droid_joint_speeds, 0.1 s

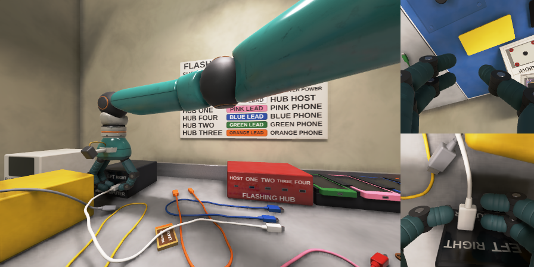R joints 112 21 -79 48 91 -85 -8, 616 21 34, 2 0 -100, 52 86 1, 25, tips 0 -22 130, 12 21 130, -12 21 131. L joints 102 129 -59 128 -69 90 144, 336 436 235, 19 9 -98, -44 90 0, 24, tips 0 21 146, 12 -20 147, -12 -20 147. Torso joints 409. Base. Head -25 0. Camera 181 -38 191, 91 -42 0, -42 -91 0

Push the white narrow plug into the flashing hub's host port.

[0.04, 0.02, 0.03, 0.02, 0.01, -0.05, 0.01, 0.80, 0.000, 0.000, 0.000, 0.000, 0.000, 0.000, 0.000, 0.000, 0.000, 0.00, 0.00, 0.00, 0.00, 0.00, 0.00, 0.00, 0.81, 0.000, 0.000, 0.000, 0.000, 0.000, 0.000, 0.000, 0.000, 0.000, 0.000, 0.000, 0.000, 0.00, 0.00, 0.00]
